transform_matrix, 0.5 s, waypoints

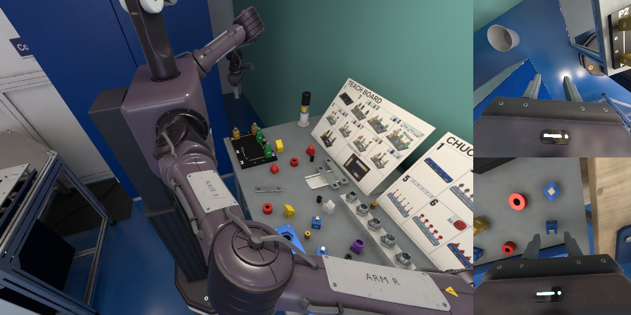R 418 -616 78, 0 0 -100, -15 -99 0, 48. L 322 532 143, -1 0 -100, -43 -90 0, 46. Base. Camera 153 -627 707, 7 75 -66, 98 -19 -11
right matrix: 0.988 -0.155 -0.001 0.418 -0.155 -0.988 0.003 -0.616 -0.001 -0.003 -1.000 0.078; gripper: 0.048
left matrix: 0.901 -0.434 -0.011 0.322 -0.434 -0.901 0.002 0.532 -0.010 0.003 -1.000 0.143; gripper: 0.046
base: 0.000 0.000 0.000

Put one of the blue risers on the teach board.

right matrix: 0.984 -0.181 -0.002 0.420 -0.181 -0.984 0.002 -0.616 -0.002 -0.001 -1.000 0.030
left matrix: 0.901 -0.434 -0.011 0.322 -0.434 -0.901 0.002 0.532 -0.011 0.003 -1.000 0.143
